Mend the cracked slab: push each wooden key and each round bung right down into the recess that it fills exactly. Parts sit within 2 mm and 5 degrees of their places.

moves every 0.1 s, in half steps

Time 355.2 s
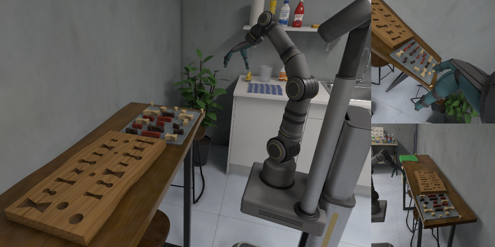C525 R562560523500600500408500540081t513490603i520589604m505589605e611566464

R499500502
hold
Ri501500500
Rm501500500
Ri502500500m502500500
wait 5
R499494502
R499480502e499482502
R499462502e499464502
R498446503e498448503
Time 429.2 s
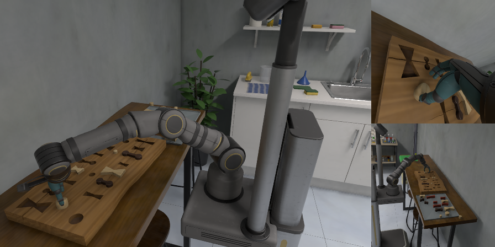C525 R412629391500600500451500587052t512503604i521567605m505567605e493578413

Rt501509500
Rt501512500
Rt501515500
Rt501517500
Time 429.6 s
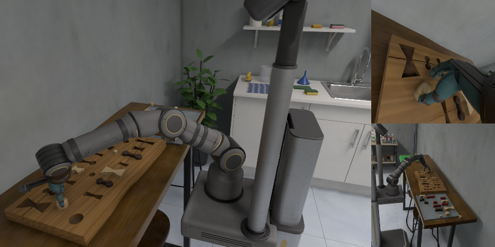C525 R412630391500600499451501587052t512502604i521567605m505567605e493577414

Rt501519500
Rt501520499
R495492508t501522499
R494470510t501524499
R493460515t501525498
R493464522t501525497
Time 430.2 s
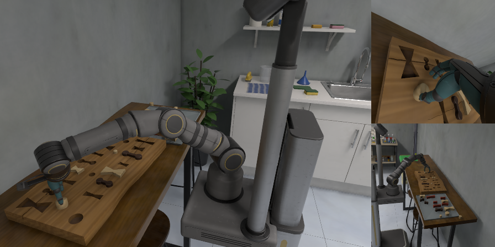C525 R411627392500600500451500587043t513511605i521567605m505567605e494577414

R496488521t501519497
R500510512t500495501
R501520506t499486502
R502520504t499485502
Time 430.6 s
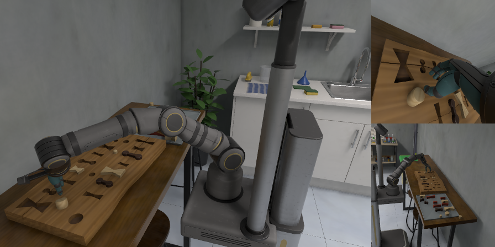C525 R411627394500600500451500587033t513521604i521567605m505567605e494576415

R502516504
R502514501
R502516501t500497500
R502520501
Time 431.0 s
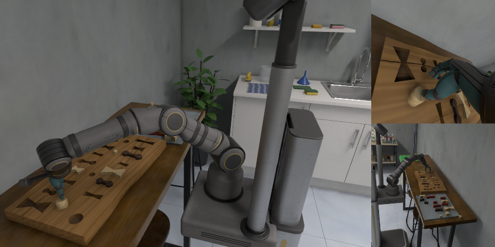C525 R411628394499600500451500587040t513515604i521567605m505567605e494576415

R500520500t500496501
R500520500t499495501
Rt499494501
hold
Rt499493501
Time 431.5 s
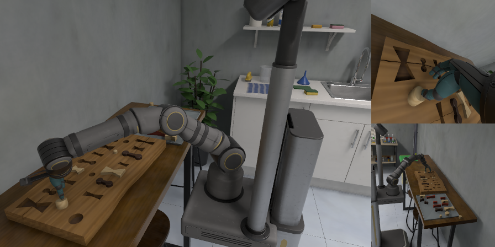C525 R411628394499600499451501587040t513514604i521567605m505567605e494576415

hold
Rt498492501
R501506498t498489501i499503500m500503500
R501482498t498488501
R502468497502490501500e506488509
R503466495500476504500t498488500
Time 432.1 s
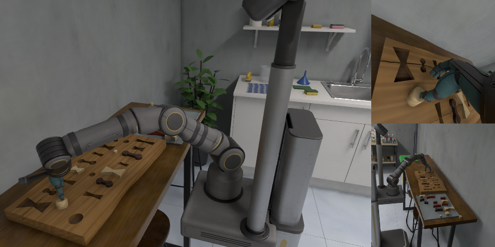C525 R411627394500600499450501587051t512506605i520569605m505569605e494576415

R503474499499462506500t500499500
R503486499496454507500t501505500
R504494498494450506500
R504498498493450507500t501505499
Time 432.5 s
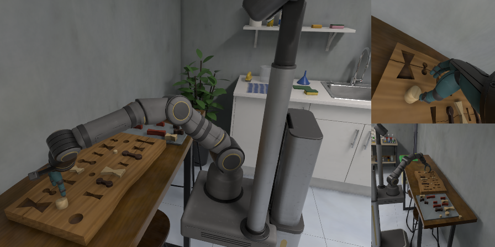C525 R411623393497600497432500574051t512506605i520570605m505570605e499569421

R506498499493450507500
R504500500491452506500
R503500499492452505500
R501500498491452504500
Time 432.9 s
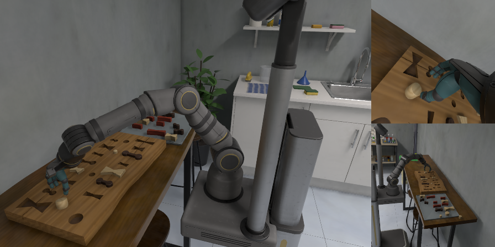C525 R412623392495600492415500553048t513509604i520570605m505570605e505563426

R501500498491450504500
R501498498491450504500
R503498499491450504500
R501498498489450503500
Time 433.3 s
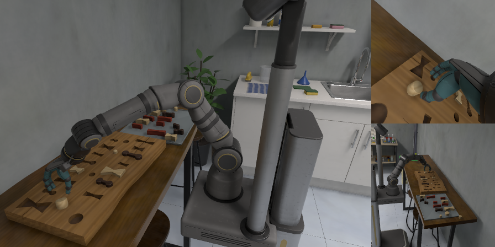C525 R413623391496599486404500527048t513509604i520570605m505570605e508561431

R500500500490452501500
R500500500490452501500
R501500498490450501500
R499500497490450501500
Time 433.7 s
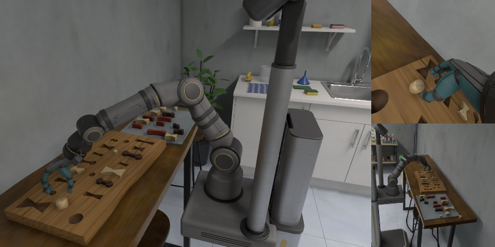C525 R413624391500598482400500504048t513509604i520570605m505570605e508561438

R499498497491450499500
R498498499489450498500e467536564
R499498497489450498500
R499498497489450498500
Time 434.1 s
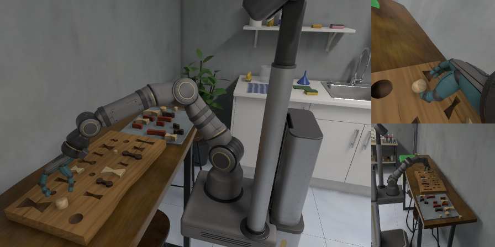C525 R414624390507597477404501473048t513509604i520570605m505570605e503566447

R499502497489454498500
R498506499490458496500
R500508500492468497500
R500506500497480498500
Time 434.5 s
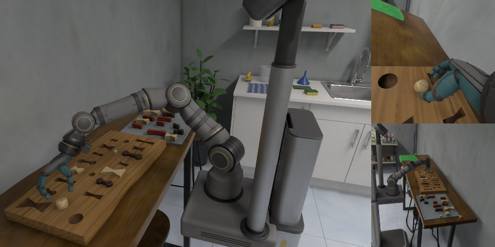C525 R414624389514596475413500451048t513509604i520570605m505570605e497574453

R502504501498490499500
hold
hold
hold
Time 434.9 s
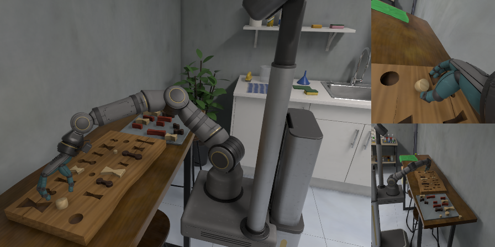C525 R414625389515596475415500447048t513509604i520570605m505570605e496575454

R503522495t500503500i500498500m500497500
R507542488t500508500i500492500m500491500
R507544488t500512500i500488500m500488500
R505530492t500502500i500499500m500499500
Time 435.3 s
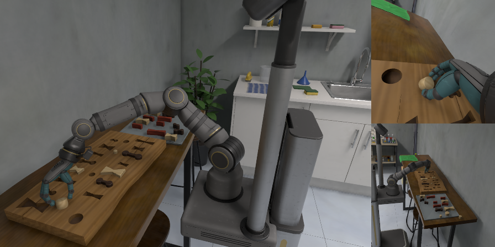C525 R415630388516596475415500448031t513517604i520561606m505561606e496576454

Rt500507499i500497499m500497499
Rt500501500i500496500m500497500
Rt500503500i500495500m500495500
Rt500498500i500498500m500499500
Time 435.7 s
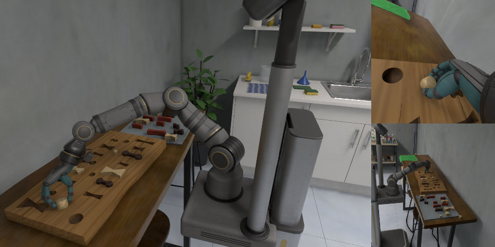C525 R415631387515596475415500448028t513518604i520559606m505559606e496576454

Rt500505499m500499499
Rt501512498i500497499m500496498
Rt501516497i499494499m500493498
R499492502t501514497
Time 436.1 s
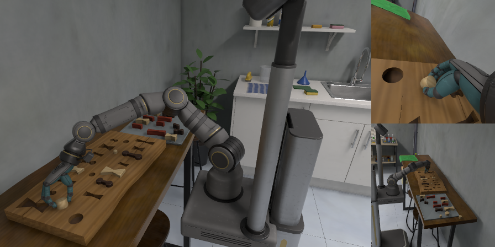C525 R415631387516596475415500448026t513520604i520559605m506559605e496576454

R496484502502500501500t501515496i499492498m500491497
R498468499514500508500
R500456496525500516500
R503462495524500515500
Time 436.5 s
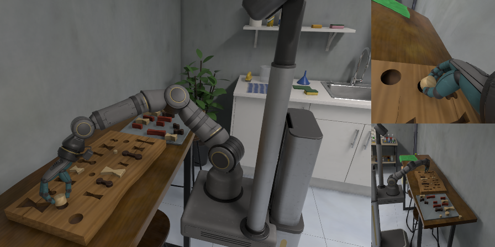C525 R415627387511598482415500447025t513520604i520558605m506558605e497573451

hold
R502490501
hold
hold
hold
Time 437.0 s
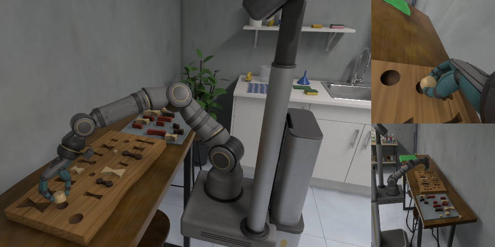C525 R415625387508599487415500448025t513520604i520558605m506558605e499570449

R504514500500500504500
R506528501499500509500
R506530501
R503524502501500506500
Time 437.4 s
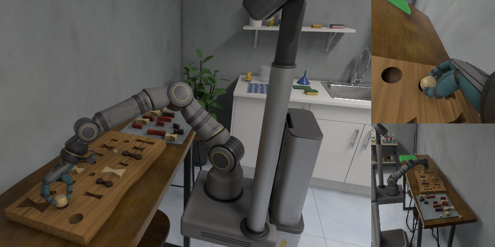C525 R415629387505599487415497448025t513520604i520558605m506558605e500570450

R501514503502500504500
R499508502506500506500
R501508498515500509500e509488482
R503508495525500516500e514478466
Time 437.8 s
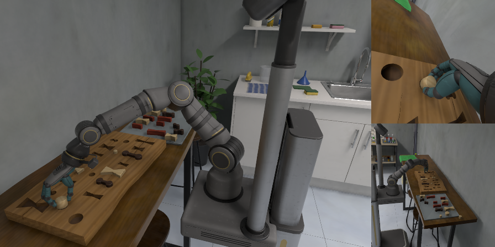C525 R415631387501600491415496447025t513520604i520558605m506558605e500569449

R503506495522500514500
hold
hold
hold
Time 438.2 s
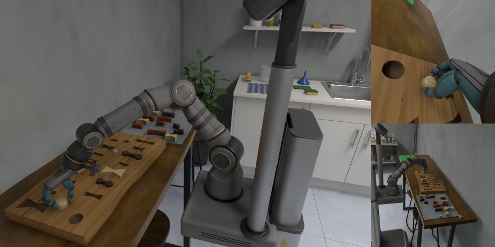C525 R415631386496600499415496447025t513520604i520558605m506558605e502567445

R502498501502500501500
hold
hold
R499502502t501512498i500495499m499494499
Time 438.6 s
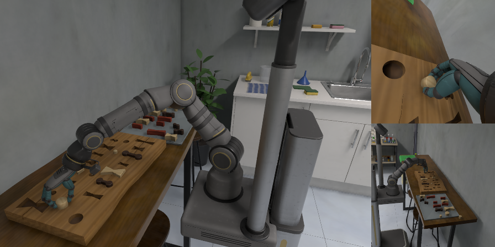C525 R416631386496600500415496447025t513520604i520558605m506558605e502566445

R499504502t500504500i500498500m500498500
Rt500499500i500501500m500501500
R500498500t500499500i500501500
R498480499500500496500t500499500i500502500m500502500
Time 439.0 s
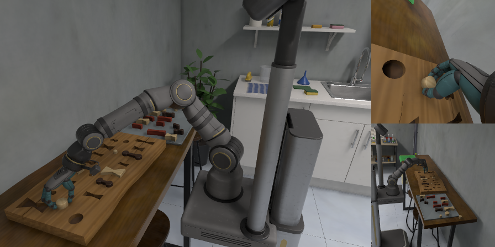C525 R415632386496600500415496447029t513518605i520559605m506559605e502567444

R492462497500500493500t500498500i500503500m500503500
R475462487500500493500t500495500i500506500m500506500
R460480477t500494500i500506500m500506500
R463506480i500505500m500505500
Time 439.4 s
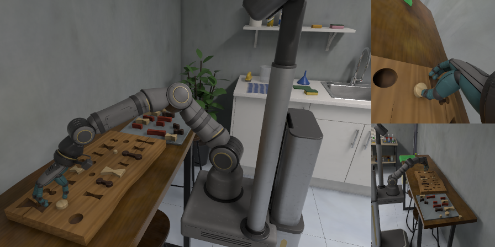C525 R413627385499600500415499447037t513514605i520564605m506564605e499569443

R475524487
R489522495t500499500
hold
hold
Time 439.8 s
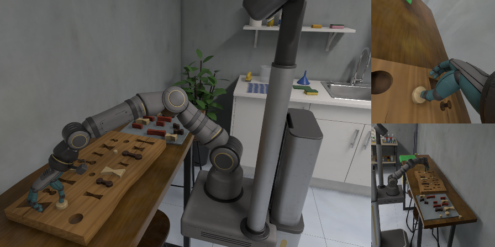C525 R409630383500600500415500447043t512511605i520566605m506567605e495572441

hold
R503484511500506500500t500504500i500497500m500497500
R507468526500512500500t500503500i500499500m500499500
R516460557500524500500t501508499i499496500m500496499
R526466587500536500500t501514498i499493500m499494499
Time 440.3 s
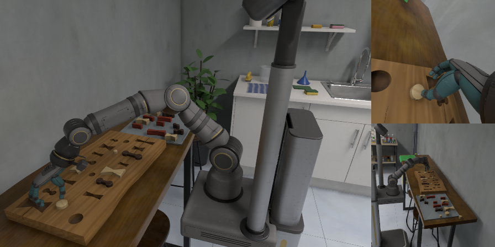C525 R410626386500600500412500452038t513514604i520565605m506565605e498569442

R530480611500546500500t500501500i500498500m500498500
R530490622500552500500t500502500i500498500m500498500
R531496625498554499500t499495501i501502500m500501501
R531496628500554500500i500501500
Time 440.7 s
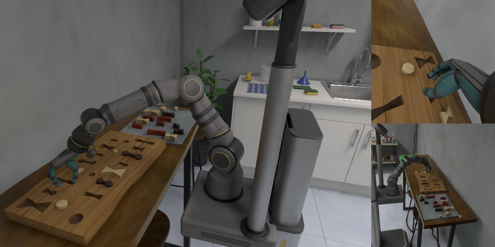C525 R415624403499600500403499476030t513519604i520561605m505562605e510560443

R532496626500552500500
R533496629501552498500t500498500
R533498629501552498500
R531498628501554498500
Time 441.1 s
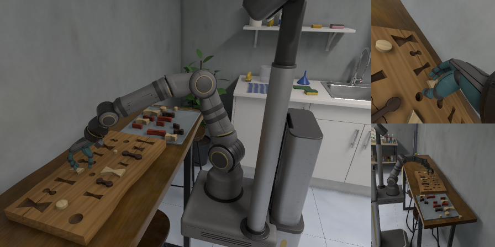C525 R420623424500600500400500505033t512517604i520562605m505562605e520555441

R527500627500554500500
R525500626500554500500
R525500626500552500500
R528498626501552498500
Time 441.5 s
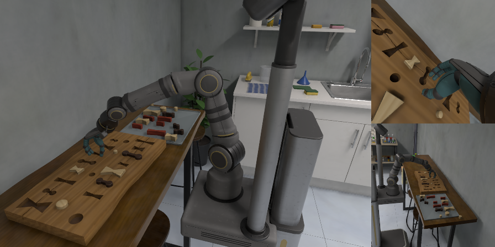C525 R423624444499600500406500534033t512516604i520562605m505562605e525554440

R528498626501552498500
R528498626501554498500e504502517
R528498626500554500500
R531498625500554500500
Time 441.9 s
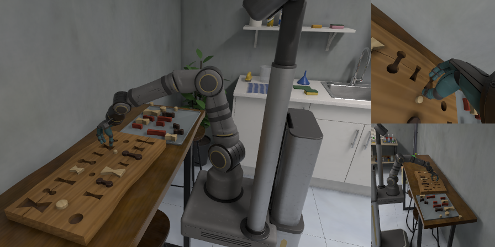C525 R428623463500600499420500560033t512516604i520562605m505562605e525554442

R532498623502552501500
R532500623503552499500
R530502622501552498500
R527502623501554498500
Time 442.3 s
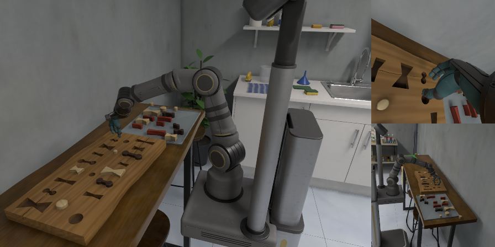C525 R432623483500600500440500580033t512516604i520562605m505562605e524555445

R530502622500554500500
R532500623502554501500
R534498627502552501500
R534498627503552499500
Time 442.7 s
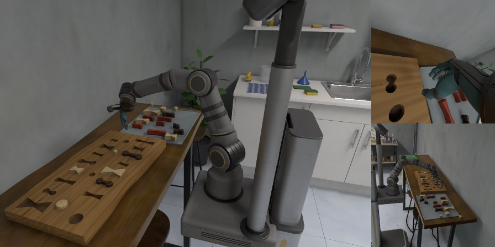C525 R437623503500600500467500594033t512516604i520562605m505562605e520558451

R534500627501552498500
R532500626500552500500
R531502625500552500500
R529506624502552501500e458558561
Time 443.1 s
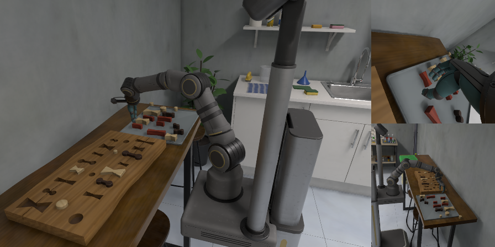C525 R442623521500600499491501600033t512516604i520562605m505562605e514563458

R527516623503554499500e454572566
R526528617503552499500
R521542598501542498500
R517552574500530500500
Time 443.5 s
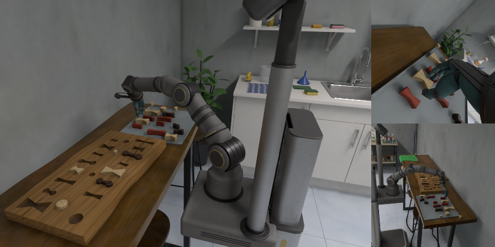C525 R446627542500600499523500597033t512516604i520562605m505562605e506576469

R510542544502518501500
hold
hold
hold
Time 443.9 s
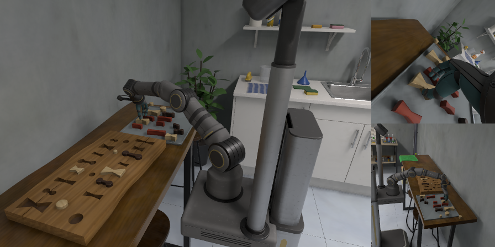C525 R448632548500600500530500595033t512516604i520562605m505562605e504581472

hold
hold
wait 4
R498520499500498500500t500506500i500495500m500494500
R497538498t500511500i500489500m500489500
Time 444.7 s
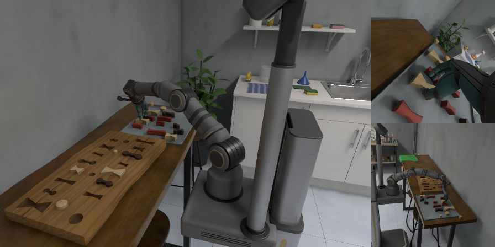C525 R447634548500600500530500595029t513518604i520560605m505560606e504581472

R497540498t500512500i500488500m500489500
R497526498t500504499i500498499m500498499
Rt500499500i500498500m500498500
Rt501502499i500498499m500497499
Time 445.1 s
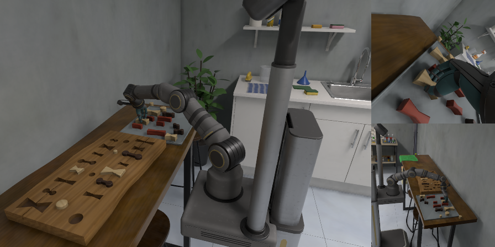C525 R447638547500600500530500596016t512525604i520553605m505553605e504582472

R500502500t501509498i499493499m500494498
Rt502516496i499491498m500492497
Rt501516495i499492498
Rm499493497
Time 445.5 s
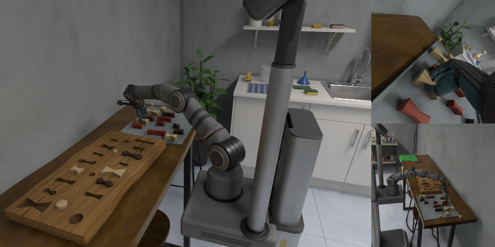C525 R447638547500600500530500596011t513527604i520551605m506551605e504582472

R500498500i499492497
R501482498
R500462496
R495432481
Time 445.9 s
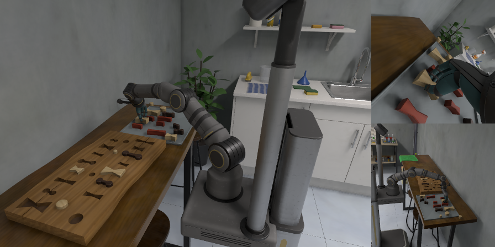C525 R447635547500600500530500596011t512527604i520550605m505551605e504581472

R488412459
R477418427501502503500
R467440397501504503500
R463464378501506503500
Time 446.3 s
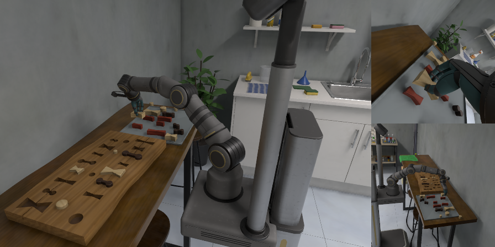C525 R443623535499600501531500595011t512527604i520550605m505551605e505575466

R457482368501506503500
R458492363500506504500
R456496362501504506500e500472451
R455498364501504506500
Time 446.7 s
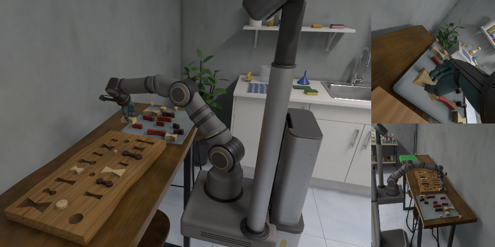C525 R436622514496600502533500594011t512527604i520550605m505551605e505569457

R455498364502504504500
R455498364501506503500
R454500361501506503500
R456502362500506504500
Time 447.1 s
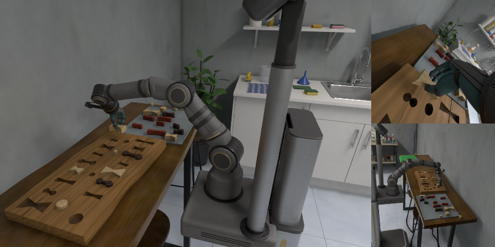C525 R429622492494600503536499593011t512527604i520550605m505551605e503567450

R458506366
R465514386501504503500
R472518412
R482516446501502503500
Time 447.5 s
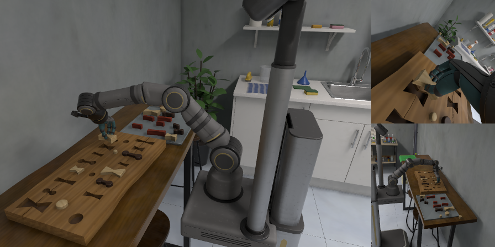C525 R423624474492600504538499592011t512527604i520550605m505551605e499569443

hold
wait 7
R501500503
hold
hold
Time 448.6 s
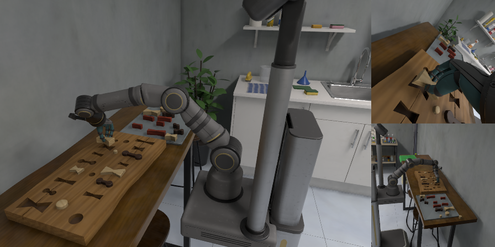C525 R422625472491600504538500592011t512527604i520550605m505551605e498569442

R500516504501502498500
R499530506501506498500
R500534504
R501526503
